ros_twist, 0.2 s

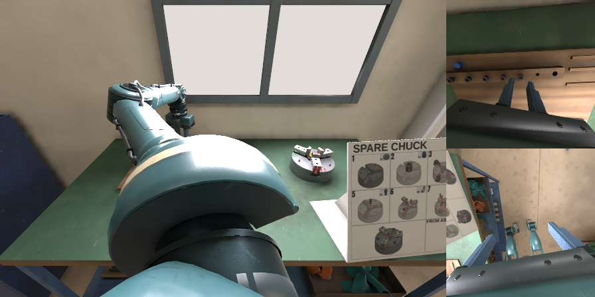R 475 -74 333, 0 0 -100, 0 -100 0, 110. L -8 788 80, 0 0 -100, 89 -46 0, 26. Base. Head 80 34. Camera 45 87 488, 15 82 -56, 98 -18 0

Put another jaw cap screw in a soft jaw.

right_twist: {linear: {x: 0.000, y: 0.000, z: 0.000}, angular: {x: 0.00, y: 0.00, z: 0.00}}
right_gripper: {position: 0.110}
left_twist: {linear: {x: -0.007, y: 0.000, z: -0.031}, angular: {x: 0.00, y: 0.00, z: 0.04}}
left_gripper: {position: 0.026}
cmd_vel: {linear: {x: -0.002, y: 0.000}, angular: {z: 0.00}}
head: {pan: 0.00, tilt: 0.00}
